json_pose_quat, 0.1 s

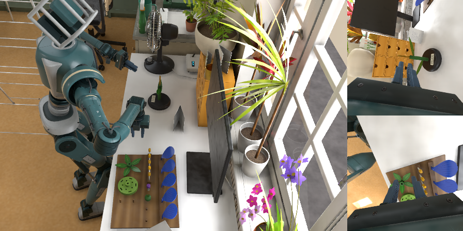R 243 -325 900, 0 0 -100, 88 -48 0, 34. L 401 109 946, 55 -80 -24, -14 20 -97, 11. Base. Camera -127 -1315 2111, 35 61 -71, 89 -44 6
{"right": {"position": [0.243, -0.325, 0.900], "rotation": [0.002, -0.861, -0.509, -0.001], "gripper": 0.034}, "left": {"position": [0.401, 0.109, 0.946], "rotation": [0.181, -0.232, 0.753, -0.589], "gripper": 0.011}, "base": [0.000, 0.000, 0.000]}

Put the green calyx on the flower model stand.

{"right": {"position": [0.242, -0.326, 0.898]}}
